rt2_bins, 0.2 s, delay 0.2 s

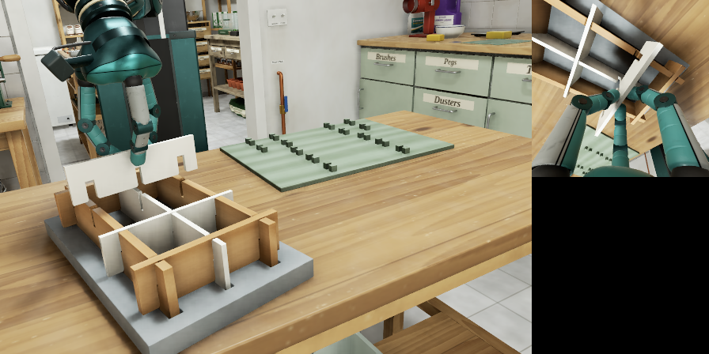R 412 -38 129, 0 0 -100, -92 -39 0, 14, tips 0 -10 153, 16 9 153, -16 9 153. Base. Camera 976 -11 289, -90 23 -36, 27 96 -6

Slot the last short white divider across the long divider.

0 129 128 125 128 128 128 255 128 128 128 128 128 128 128 128 128 128 128 128
